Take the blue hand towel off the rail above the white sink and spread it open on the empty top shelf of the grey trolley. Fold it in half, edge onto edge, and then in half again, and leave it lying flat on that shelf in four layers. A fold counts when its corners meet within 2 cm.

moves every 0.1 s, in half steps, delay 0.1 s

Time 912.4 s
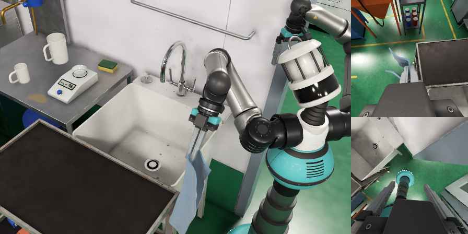C543 R616700549500600500597500524080e675672540 L519704425471583453415500552003e545678516

hold
hold
hold
hold
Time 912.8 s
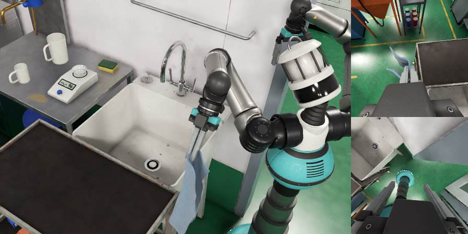C543 R616700549500600500597500524080e675672540 L519704425471583453415500552003e545678516

hold
hold
hold
hold
hold
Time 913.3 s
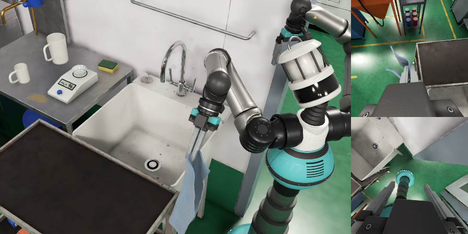C543 R616700549500600500597500524080e675672540 L519704425471583453415500552003e545678516

hold
hold
hold
hold
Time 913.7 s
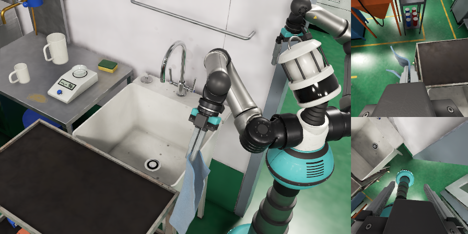C543 R616700549500600500597500524080e675672540 L519704425471583453415500552003e545678516

hold
hold
hold
hold
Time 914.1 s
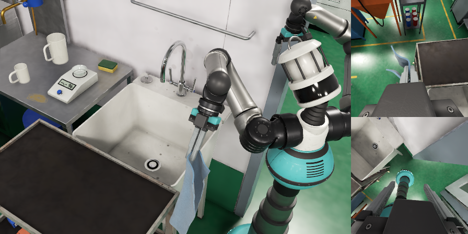C543 R616700549500600500597500524080e675672540 L519704425471583453415500552003e545678516

hold
hold
hold
hold
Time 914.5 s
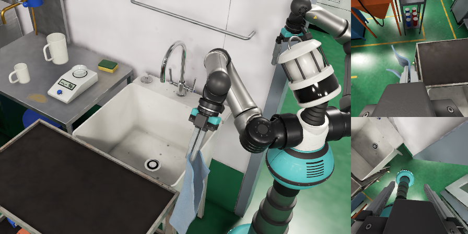C543 R616700549500600500597500524080e675672540 L519704425471583453415500552003e545678516

hold
hold
L500500500497500499500
L498504501496500496500
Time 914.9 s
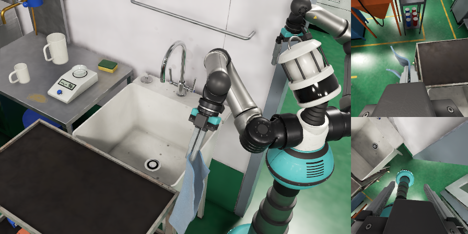C543 R616700549500600500597500524080e675672540 L519704425471583453415500552003e545678516

L499506503492502493500
L497510504487504488500
L496516504483506484500
L493522508480506479500
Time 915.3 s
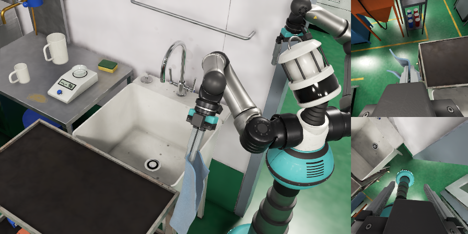C543 R616700548500600500597500524080e675672540 L519706425476581447416510553003e544682518

L488528513479506475500
L485532514479504475500
L481534516480502474500
L478538518484500477500
